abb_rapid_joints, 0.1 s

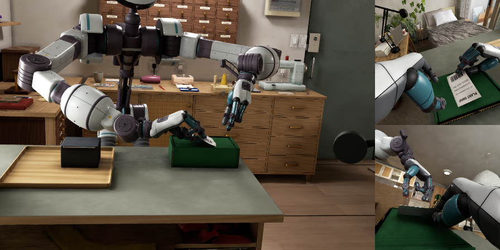R joints 104 30 -101 80 46 27 49, 833 134 962, 15 83 -53, 41 43 80, 0, tips 22 52 152, 25 67 154, 9 56 79. L joints 106 61 -78 101 79 -52 40, 794 248 1001, -6 -34 -94, -99 15 1, 31, tips 21 -23 153, 22 -93 155, 8 -55 93. Torso joints 434. Base. Camera 2190 -319 1361, -93 28 -24, 27 96 6
T_ROB_R: MoveAbsJ [104.2,29.8,-100.8,80.4,46.1,26.8,48.9], vmax, fine, tool0;
T_ROB_R: g_MoveTo 0.0;
T_ROB_R: Set_thumb [21.9,51.6,151.9];
T_ROB_R: Set_index [25.0,67.3,154.1];
T_ROB_R: Set_middle [8.6,56.1,78.6];
T_ROB_L: MoveAbsJ [105.7,60.8,-78.2,101.0,79.4,-52.2,39.6], vmax, fine, tool0;
T_ROB_L: g_MoveTo 30.8;
T_ROB_L: Set_thumb [21.2,-22.6,153.0];
T_ROB_L: Set_index [21.9,-92.8,154.6];
T_ROB_L: Set_middle [8.4,-54.8,93.0];
Set_torso [434.4];
Set_base [0.0,0.0,0.0];

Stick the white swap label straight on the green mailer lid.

T_ROB_R: Set_thumb [23.7,58.6,149.8];
T_ROB_R: Set_index [26.4,59.2,151.1];
T_ROB_R: Set_middle [8.6,56.1,78.5];
T_ROB_L: MoveAbsJ [105.3,60.4,-78.4,101.6,78.1,-51.5,40.4], vmax, fine, tool0;
T_ROB_L: Set_thumb [21.3,-22.2,153.1];
T_ROB_L: Set_index [21.5,-92.3,154.7];
T_ROB_L: Set_middle [8.3,-54.8,93.1];
